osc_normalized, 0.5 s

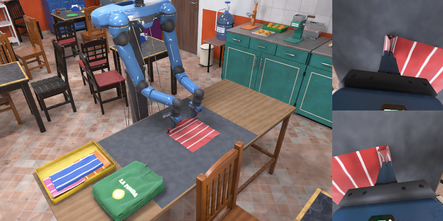R 499 -122 859, -21 0 -98, -98 0 21, 2. L 506 80 858, -21 0 -98, 98 0 -21, 2. Base. Camera 1590 -1090 1981, -64 53 -56, 66 75 -3

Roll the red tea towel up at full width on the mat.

[0.000, 0.000, 0.000, 0.000, 0.000, 0.000, 1.00, -0.002, 0.000, 0.001, 0.000, 0.000, 0.000, 1.00, 0.000, 0.000, 0.000]
